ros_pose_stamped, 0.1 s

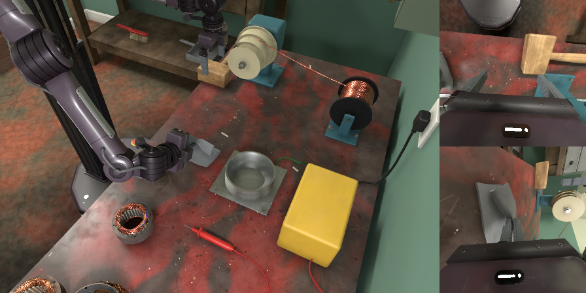R 458 -64 43, -1 88 -48, -1 48 88, 4. L 388 215 135, 0 0 -100, 0 100 0, 110. Camera 830 -595 762, -30 58 -76, 89 46 -1
right_pose: {position: {x: 0.4578, y: -0.0645, z: 0.0427}, orientation: {x: 0.009, y: -0.861, z: -0.508, w: 0.002}}
right_gripper: {position: 0.0038}
left_pose: {position: {x: 0.3879, y: 0.2151, z: 0.1351}, orientation: {x: 0.000, y: -1.000, z: 0.000, w: 0.001}}
left_gripper: {position: 0.1100}

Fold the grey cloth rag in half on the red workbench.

right_pose: {position: {x: 0.4569, y: -0.0624, z: 0.0422}, orientation: {x: 0.009, y: -0.861, z: -0.509, w: 0.003}}
right_gripper: {position: 0.0000}
left_pose: {position: {x: 0.3880, y: 0.2150, z: 0.1352}, orientation: {x: 0.000, y: -1.000, z: 0.000, w: 0.001}}
